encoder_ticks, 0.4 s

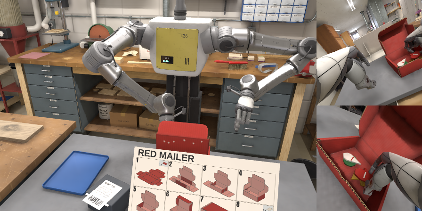R joints 87 23 -119 111 22 -58 118, 523 84 880, 0 0 -100, 91 42 0, 14, tips 16 29 122, 18 70 124, 7 49 67, -11 46 61. L joints -23 87 -37 142 -42 -48 119, 392 335 988, 42 -15 -89, -91 -7 -42, 34, tips 13 -16 134, 16 -86 136, 7 -47 81, -11 -44 72. Torso joints 805. Base. Camera 1429 289 1568, -86 -26 -43, -28 96 -1
3033,2305,694,3316,2298,1387,3391,14,16,29,122,18,70,124,7,49,67,-11,46,61,1791,3041,1624,3659,1567,1498,3401,34,13,-16,134,16,-86,136,7,-47,81,-11,-44,72,805,0,0,2048

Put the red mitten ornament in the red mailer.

3011,2297,689,3292,2277,1392,3393,0,16,36,120,19,64,121,7,49,67,-11,45,61,1789,3047,1628,3662,1568,1497,3404,34,13,-17,134,16,-86,136,7,-47,81,-11,-44,72,804,0,0,2048
